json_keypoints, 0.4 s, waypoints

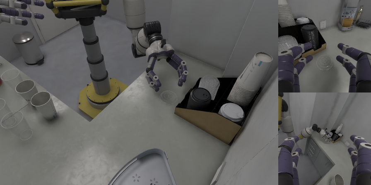R 567 -116 425, 4 96 -27, 92 7 37, 202, tips 29 -117 235, 29 116 235, -29 116 235, -29 -116 235. L 754 477 97, 92 13 -37, 14 -99 0, 103, tips 29 64 234, 29 -64 235, -29 -64 235, -29 65 234. Camera 1418 259 813, -65 6 -76, 11 99 -2
{"right": {"points": [562.8, -231.8, 457.0, 464.7, -123.9, 383.5, 669.7, -108.6, 466.6], "thumb": [29.5, -116.6, 234.7], "index": [29.5, 116.4, 234.7], "middle": [-29.5, 116.4, 234.7], "ring": [-29.5, -116.4, 234.7]}, "left": {"points": [643.9, 461.0, 141.7, 763.1, 415.9, 97.3, 745.5, 537.8, 97.3], "thumb": [29.5, 64.3, 234.4], "index": [29.5, -64.5, 234.6], "middle": [-29.5, -64.3, 234.6], "ring": [-29.5, 64.5, 234.3]}}

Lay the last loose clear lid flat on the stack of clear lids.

{"right": {"points": [563.0, -231.7, 456.9, 464.8, -123.7, 383.4, 669.8, -108.5, 466.5]}, "left": {"points": [664.9, 461.8, 95.1, 783.5, 415.7, 50.0, 766.6, 538.4, 50.0], "thumb": [29.5, 64.5, 234.4], "index": [29.5, -65.3, 234.6], "middle": [-29.5, -64.5, 234.6], "ring": [-29.5, 64.8, 234.4]}}
